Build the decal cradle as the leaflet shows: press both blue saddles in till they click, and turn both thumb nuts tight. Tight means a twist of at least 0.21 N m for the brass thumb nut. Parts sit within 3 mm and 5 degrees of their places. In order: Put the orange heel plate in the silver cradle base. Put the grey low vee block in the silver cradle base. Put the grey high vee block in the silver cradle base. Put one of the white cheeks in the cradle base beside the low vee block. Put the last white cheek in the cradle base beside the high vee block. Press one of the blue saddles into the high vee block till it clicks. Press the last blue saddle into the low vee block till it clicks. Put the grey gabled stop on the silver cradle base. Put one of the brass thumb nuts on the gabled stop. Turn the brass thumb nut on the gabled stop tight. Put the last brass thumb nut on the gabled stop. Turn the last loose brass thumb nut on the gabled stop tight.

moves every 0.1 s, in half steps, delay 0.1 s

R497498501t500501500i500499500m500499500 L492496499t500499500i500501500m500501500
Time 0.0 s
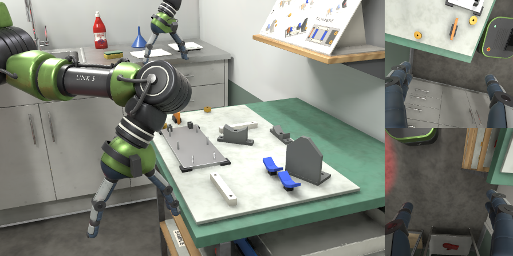C521 R467599394500600500590500544126t500425646i512574647m488574647e403534435 L472568586500600500410500456126t500575645i512426647m488426647e409482571

R508492513501494498500t500509500i500491500m500491500 L491502510503494499500t500491500i500509500m500509500
R525484533503486497500t500512500i500488500m500488500 L485512527503484497500t500488500i500512500m500512500
R548472561504472493500t500511500i500489500m500489500 L475524551506468496500t500489500i500511500m500511500
R564458590507460492500t500510499i500490499m500490499 L464534574510456495500t500489500i500511500m500511500
R573450620507450490500t500511500i500489500m500489500 L451538594512444495500t500489500i500511500m500511500
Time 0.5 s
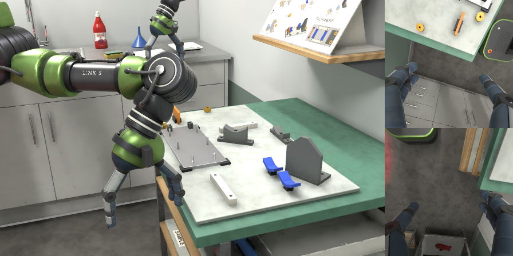C521 R474596403503600503582496556104t500438646i512560647m488560647e405534438 L469572593501600504418503442105t500562646i512439647m488439647e404490574

R576446642509442490500t500511500i500489500m500489500 L439538604513436494500t500489500i500511500m500511500
R571452653509438492500t500512500i500488500m500488500 L427534611511432493500t500489500i500511500m500511500
R561462656511434493500t500511500i500489500m500489500 L418532612511430493500t500489500i500511500m500511500
R548470660511434493500t500511500i500489500m500489500 L410524610510430495500t500489500i500511500m500511500
R534474664510432495500t500512500i500488500m500488500 L406518602508428494500t500489500i500512500m500512500
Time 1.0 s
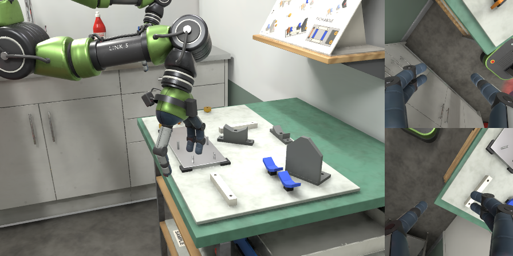C521 R490586435505599511548488587071t500455646i512543647m488543647e408533446 L454580617501599513456512411072t500545646i512456647m488456647e387507582

R522476669510432495500t500512500i500488500m500488500 L399512594506428494500t500489500i500512500m500512500
R510482671508430496500t500512500i500488500m500488500 L393508585506428494500t500488500i500512500m500512500
R500486672508430496500t500512500i500488500m500488500 L384504581504428495500t500499500i500501500m500501500
R491488673507430498500t500503500i500499500m500499500 L380500575504428495500t500492498i500507499m500507499
R483490671507430498500t500508498i500493499m500493499 L373494569502428494500t500495500i500505500m500505500
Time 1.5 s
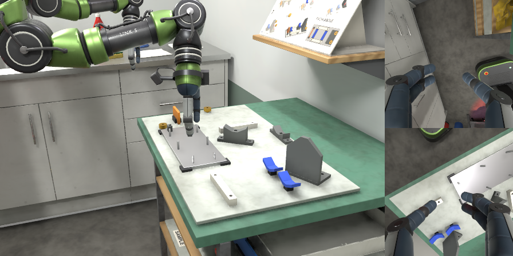C521 R492583469501599517504483598040t500471646i512528647m488528647e409533455 L434582634498599516504516401049t500534646i512467647m488467647e372518585

R476494667505430497500t500505500i500495500m500495500 L367488560500428494500t500491498i500507499m500507499
R465496663505430497500 L363480553499428491500t500484496i500512497m500512497
R453500661505430497500t500502500i500498500m500498500 L360474544499428491500t500497499i500503499m500503499
R438502661505430497500t500511497i500491498m500491498 L362466531497428491500t500503502i500498501m500498501
R427502657503430497500t500501500i500499500m500499500 L366458520496430492500t500508503i500495502m500495502
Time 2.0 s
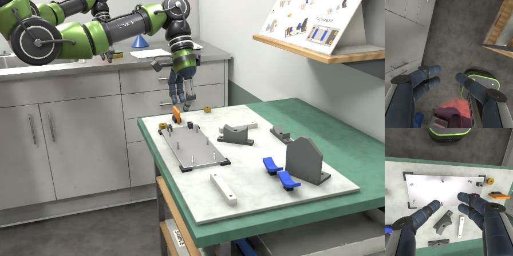C521 R486582505492598518453481586029t500477645i512523647m488523647e408532465 L405578647495599513555514418026t500521643i512478645m488478645e352528583

R418500657503430497500 L370450507495430490500
R410498656504430495500 L371444497493430489500
R403496654504432495500i500501500m500501500 L376444486494434487500
R397494652506432496500 L387448479494440487500
R391490646506434494500 L411458476495452490500
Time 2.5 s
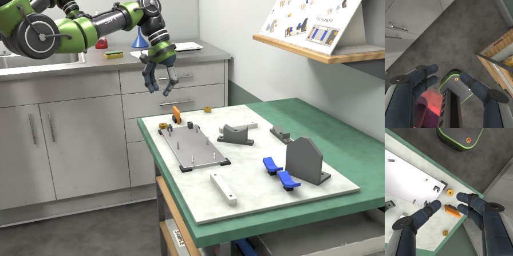C521 R467582540487598513416482551027t500478646i512522647m488522647e402531476 L378568648499600507590504456037t500528646i512473647m488473647e336535574

R384486639506434494500 L438468478496464492500
R378478633507436492500 L463480484497478497500
R375468628507436492500 L482490490
R371464622507438490500
R366464617509438490500
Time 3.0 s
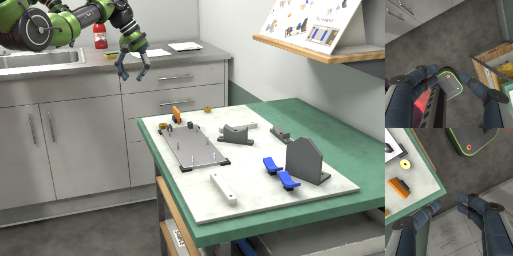C521 R442578570487599510401486504027t500477646i512522646m488522646e395529486 L367562645502600505597499476037t500528646i512473647m488473647e331537567

R362460611509440490500 L499498496
R358452604511442491500
R363448593511448491500
R371450581511454491500
R396456563511462493500
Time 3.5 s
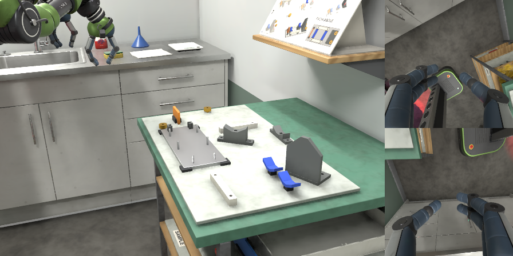C521 R410568595491599512409496458027t500477646i512522646m488522646e384525497 L367562645502600504597499476037t500528646i512473647m488473647e331537567

R423464545508472494500
R453476523507484498500
R478486510504492499500
hold
R499498497
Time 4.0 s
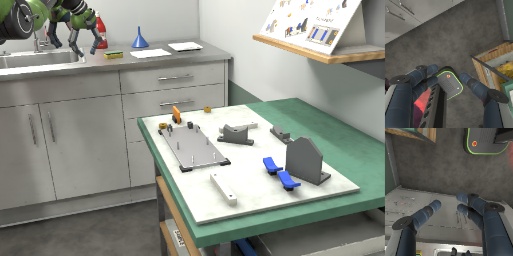C521 R399563602491599514415500447027t500477646i512522646m488522646e380524499 L367562645502600504597499476037t500528646i512473647m488473647e331537567

hold
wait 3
R497498495 L497496495
R498496493
hold
hold
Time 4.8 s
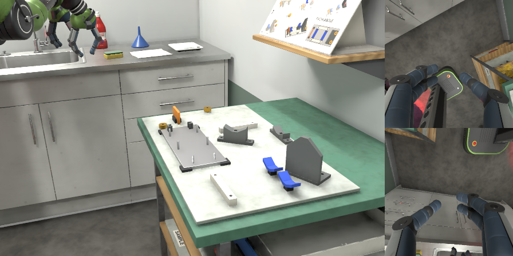C521 R399563601491599515415500447027t500477646i512522646m488522646e380524499 L367562644502600504597499476037t500528646i512473647m488473647e331537567

hold
hold
B503498499
B509491495
B517482491
B526473487
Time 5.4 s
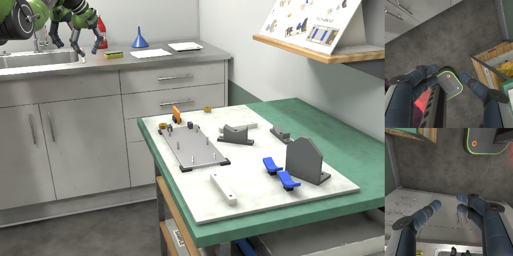C521 R402563600492599515415501448027t500477646i512522646m488522646e382524498 L370562643503600504597499475037t500528646i512473647m488473647e333537566

L511496491 B533466483
B538461480
B542457478
B544455477
B543455477
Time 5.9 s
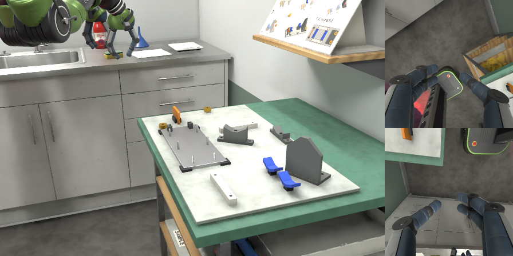C521 R439563584492598515411500454027t500477646i512522646m488522646e408524485 L410562629502600504595499468037t500528646i512473647m488473647e363537557

B541458479
B538462481
B532467483
B525473486
B518482490
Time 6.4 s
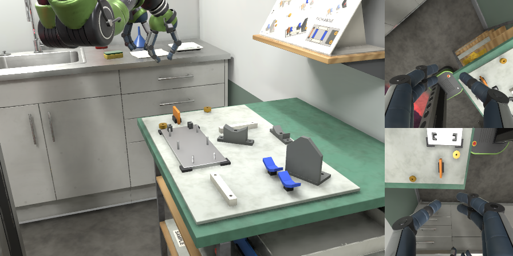C521 R475563564493598516408500461027t500477646i512522646m488522646e439524466 L451562611502600504592500461037t500528646i512473647m488473647e402537541

B509491495
hold
hold
hold
hold
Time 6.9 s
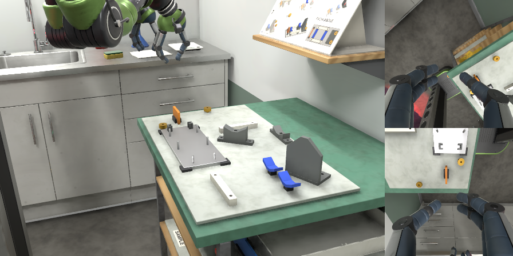C521 R478563562494599516408501462027t500477646i512522646m488522646e442524464 L453562610503600504592499460037t500528646i512473647m488473647e405537539

hold
hold
hold
hold
R494498500
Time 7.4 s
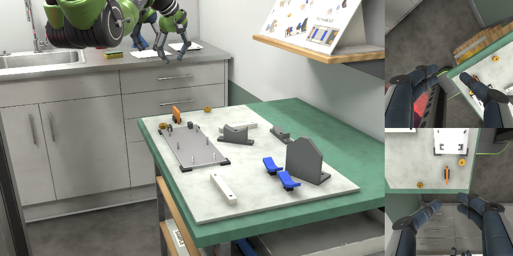C521 R479563562494598516408500462027t500477646i512522646m488522646e442524464 L454562609503600504592499460037t500528646i512473647m488473647e405537540

hold
hold
hold
R499500496 L499500496
R499510497e501510503 L499510497e501512503
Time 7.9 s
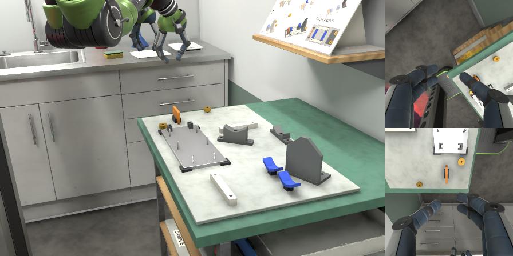C521 R479563562494599516408500462027t500477646i512522646m488522646e442524464 L454562610503600504592499460037t500528646i512473647m488473647e405537540

R497526497e501528503 L497526497e501528503
R497544497e501542503 L497544497e501544503
R499554497e499550502 L499554497e500550500
R499554497e501550503 L499554497e500552500
R499544497e501548503 L499542497e501550504
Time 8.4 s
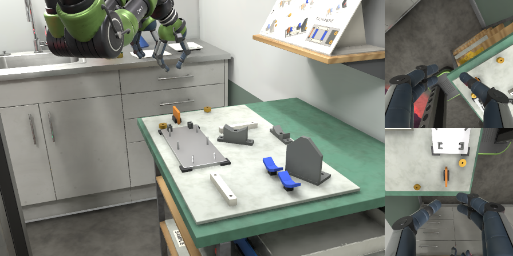C521 R478572562494599516408500462027t500477646i512522646m488522646e442532464 L454572610503600504592499460037t500528646i512473647m488473647e405546539

R499526497e501532503 L499524497e503534505
hold
hold
hold
R498526499500504500500
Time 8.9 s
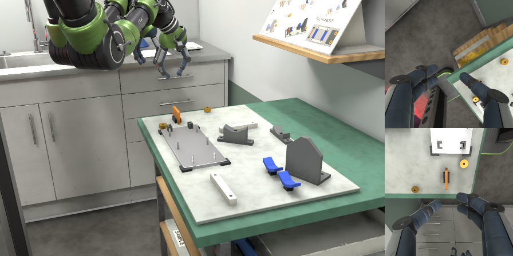C521 R478576562494599516408500462027t500477646i512522646m488522646e442537464 L454575610503600504592499460037t500528646i512473647m488473647e405550540

R497556501500506500500
R499594504500510500500
R501618504500514500500
R501628504500514500500
R501620504502512501500
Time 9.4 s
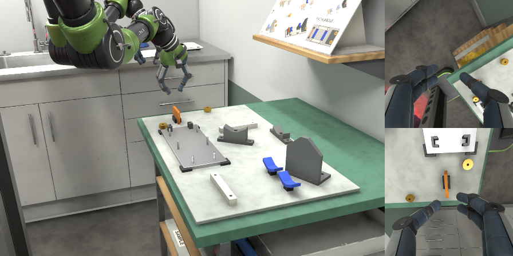C521 R479592563494599516405500468027t500477646i512522646m488522646e442536465 L454575610503600504592499460037t500528646i512473647m488473647e405550540

R499594502
R500566500
R498536499
hold
hold
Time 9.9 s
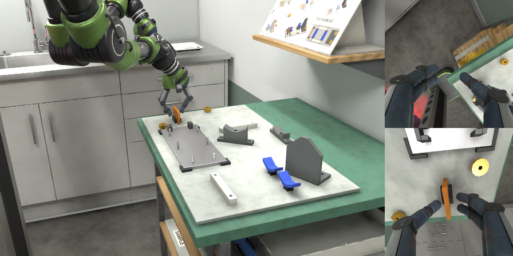C521 R479609564495598517404500472027t500477646i512522646m488522646e443534468 L454575610503600504592499460037t500528646i512473647m488473647e405550540

hold
R499498496
hold
hold
R501498498
R503498499
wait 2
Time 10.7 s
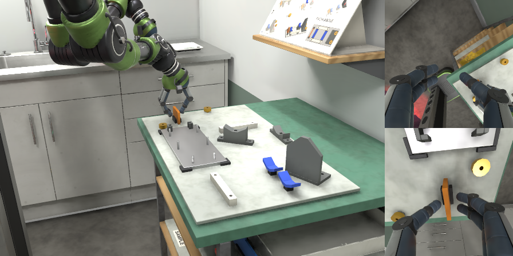C521 R479609564495598517404500472027t500477646i512522646m488522646e443534469 L454575610503600504592499460037t500528646i512473647m488473647e405550540

hold
Rt500504500i500496500m500496500
Rt500505500
Rt500505500i500495500m500495500
Rt500505500i500495500m500495500
Rt500505500i500495500m500495500
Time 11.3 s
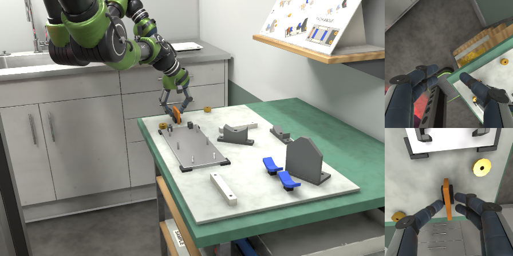C521 R479609564495598517404500472018t500482646i512518646m488518646e443533469 L454575610503600504592499460037t500528646i512473647m488473647e405550540

Rt500505500i500495500m500495500
Rt500505500i500495500m500495500
Rt500505500i500495500m500495500
Rt500505500i500495500m500495500
Rt500500499i500495500m500499500
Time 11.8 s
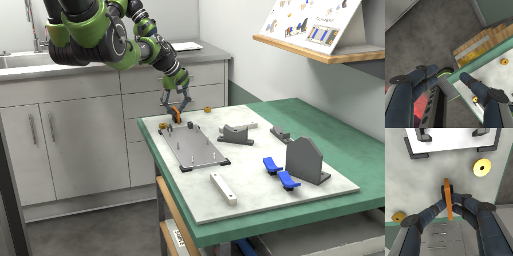C521 R479609564495598517404500472005t500488646i512511647m488511647e443533469 L454575610503600504592499460037t500528646i512473647m488473647e405550540

Rt500506497i500496498m500496498
Rt500512494i500492496m500492496
Rt500518492i500489495m500488495
Rt500516492i500489495
Rt500515493
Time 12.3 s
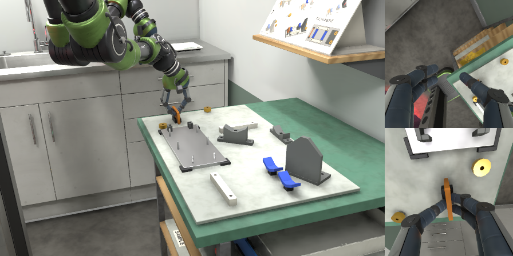C521 R479609564495598517404500472002t500490645i512510646m488510646e443533469 L454575610503600504592499460037t500528646i512473647m488473647e405550540

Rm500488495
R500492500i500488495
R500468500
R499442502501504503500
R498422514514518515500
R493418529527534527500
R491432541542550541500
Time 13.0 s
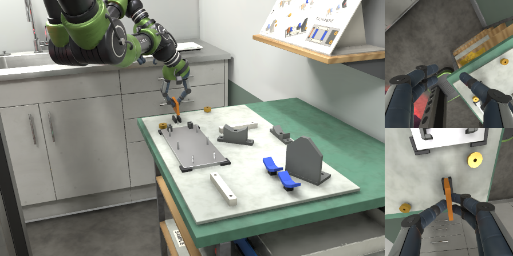C521 R479600566491597522403496478002t500490645i512510646m488510646e443534468 L454575610503600504592499460037t500528646i512473647m488473647e405550540

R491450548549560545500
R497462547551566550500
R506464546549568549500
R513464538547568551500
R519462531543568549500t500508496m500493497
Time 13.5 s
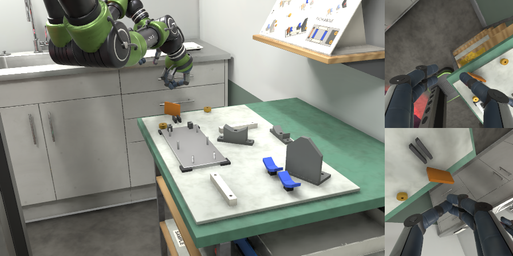C521 R478589578480577560408464516000t500498642i512504644m488504644e445536465 L454575610503600504592499460037t500528646i512473647m488473647e405550540

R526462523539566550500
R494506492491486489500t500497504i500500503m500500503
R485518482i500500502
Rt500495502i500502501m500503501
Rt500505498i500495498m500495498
